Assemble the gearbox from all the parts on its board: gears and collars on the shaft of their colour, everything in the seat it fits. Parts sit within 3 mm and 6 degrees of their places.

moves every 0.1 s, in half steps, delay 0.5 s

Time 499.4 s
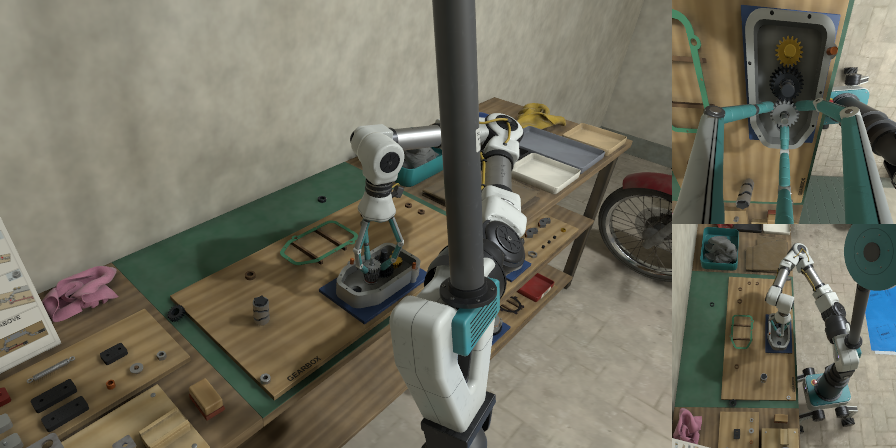C534 R530695495500600498534498406037t500476699i522513699m479513698e606632542

R500500497
Rm524485491
R500502497
R500504497
R500504497
R500504497
hold
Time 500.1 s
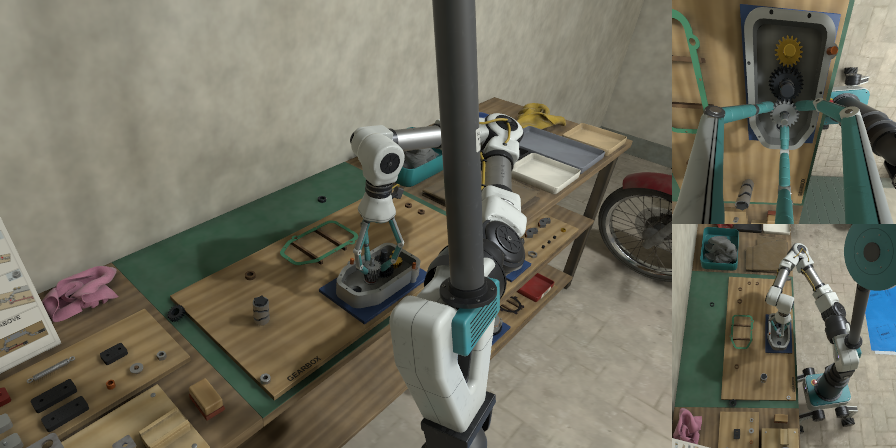C534 R530696495500600498534498406037t500476699i522513699m479513698e606632542

R500500497
hold
hold
hold
hold
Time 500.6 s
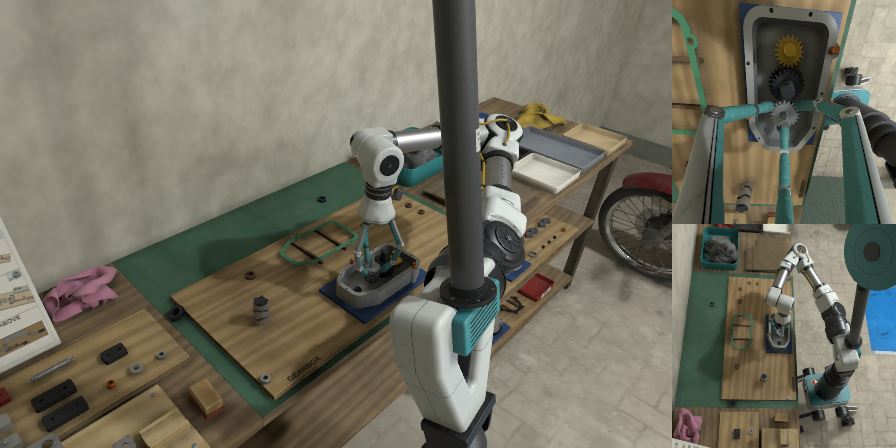C534 R530697495500600498534498406037t500476699i522513699m479513699e606632542

R500500497
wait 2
R501498496t500509498i487492496m512492496
R501496496t500500501i500500501m500500501
R501494496t500499500i501500500m499500500
R501496496500498500500t500499500i501501500m499501500
Rt500499499i501501499m499501499
Rt500498499i502501499m499501499
Rt500495500i504502500m496502500
Rt500495501
hold
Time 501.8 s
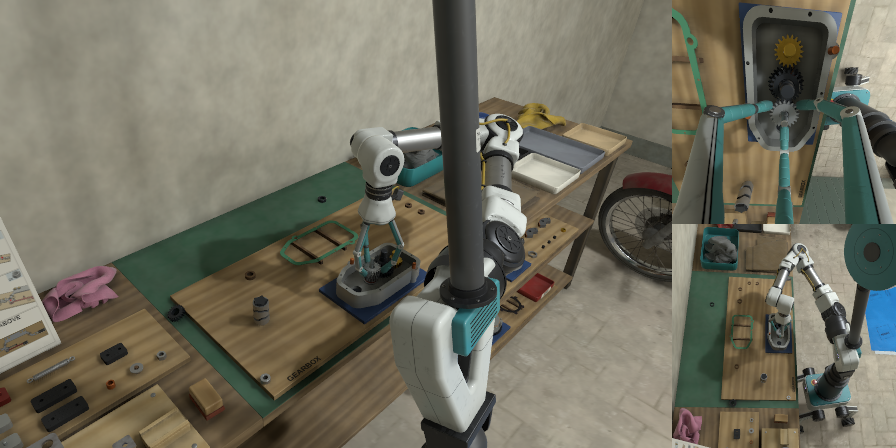C534 R530697495500600498534499406041t500474700i523514700m477514699e606632542

Rt500499500
R500492497t500499500
R500480497i501500501
R501462496t500498500i502501500m498501500e504498499
R501440499e503494497
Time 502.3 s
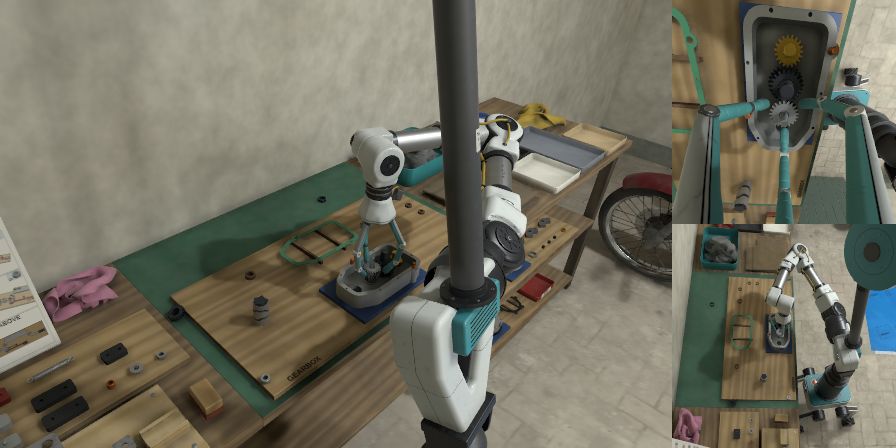C534 R531697495500600498535498406052t500467700i528517699m472517699e606632542

R503426497t500498500i502501500m497501501
R500420497
R499426496t500499500i502501500
R499440496t500499500
R500460497
hold
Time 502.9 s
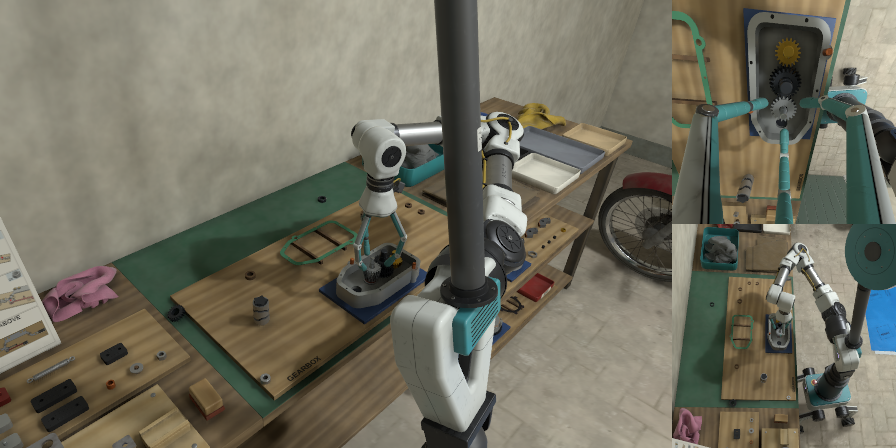C534 R531692495500600498535498406056t500465700i529517699m471517699e606631542

hold
hold
hold
hold
hold
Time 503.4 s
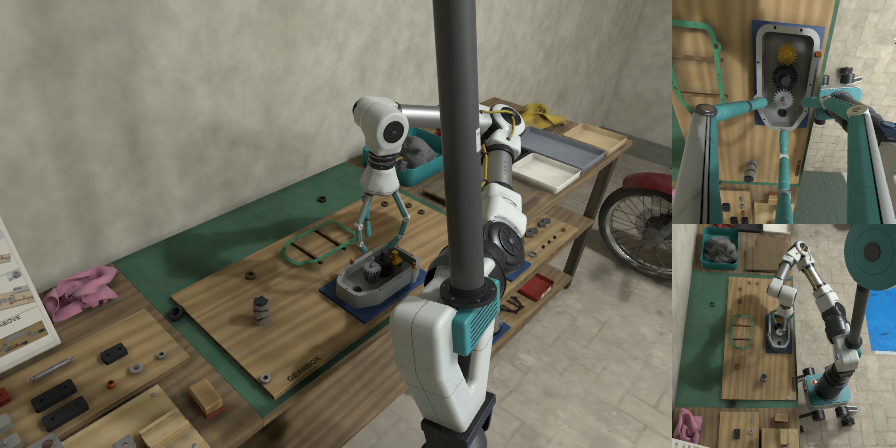C534 R531678495500600498534498406060t500464700i532519699m469518700e605626541

R500498500
R500498503500500497500
R500498506
R500496508499498496500e508498497
R500496514497498494500e514492494
R501496518496498493500e516488493
R503496523496496493500e517490491
R503496525494496492500e517488491
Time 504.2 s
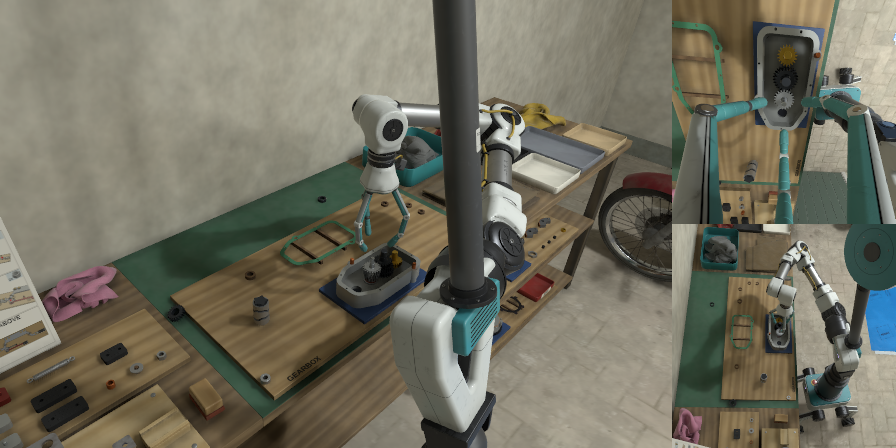C534 R531677496501600498535498406060t500464700i532519699m469518700e604625541

R503496531494498492500e518486490
R504496535493498490500e518484490
R507496541493498490500e520484489
R510494547492498492500e525482486
R513494552492500492500e527482484
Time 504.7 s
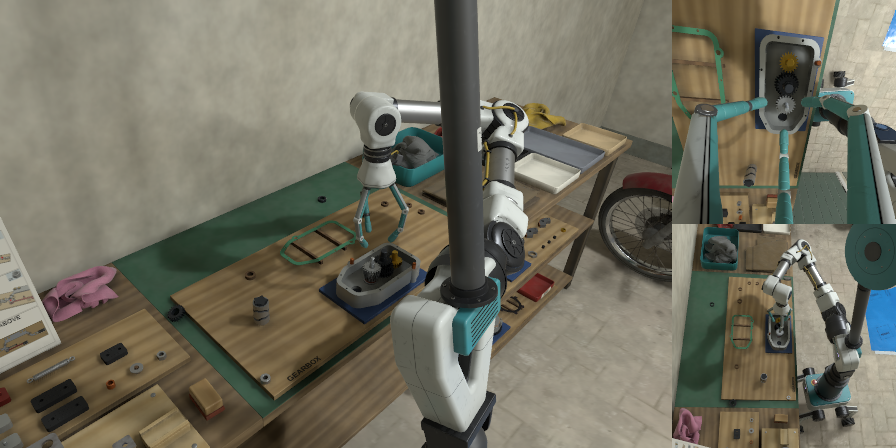C534 R531677500505600496536494407060t500464700i532519699m469518700e606623540

R517494557492500494500e531482483
R521494561490502496500e533482482
R526494565487502496500e535482479
R533494569489504497500e537482477
R538494575487504499500e538484476
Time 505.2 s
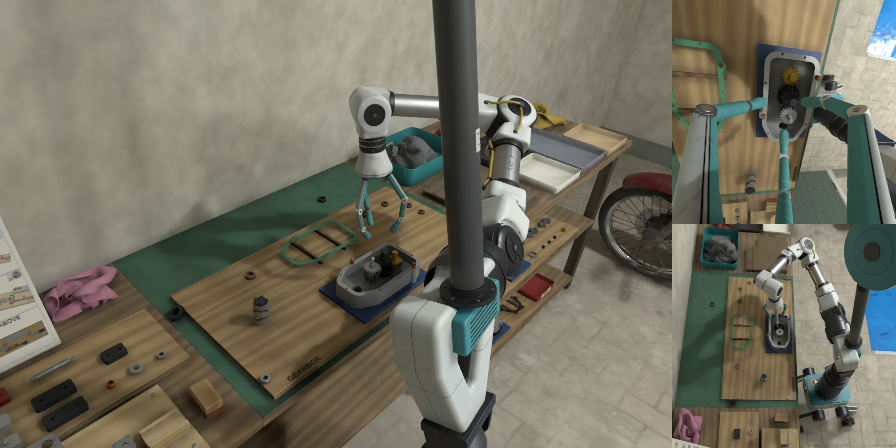C534 R533677507512599490537486408060t500464700i532519699m469518700e609619537

R545494576487506501500e541484476
R554494579489508503500e542486474
R561496581489508506500e544488473
R569498581487508507500e545492472
R576500579489508509500e547496470
